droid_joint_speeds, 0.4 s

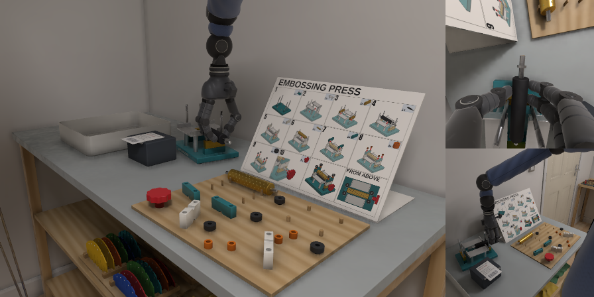R joints 83 22 -113 86 -65 -4 -17, 781 -79 91, -1 -1 -100, -99 15 1, 27, tips 0 -25 176, 15 25 178, -15 24 178. Torso joints 911. Base. Camera 107 -975 389, 58 76 -29, 79 -61 0

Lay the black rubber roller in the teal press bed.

[0.00, 0.00, 0.00, 0.00, 0.00, 0.00, 0.00, 0.75, 0.000, -0.028, 0.005, 0.000, 0.024, 0.003, 0.000, 0.026, 0.003, 0.000, 0.000, 0.000, 0.000]
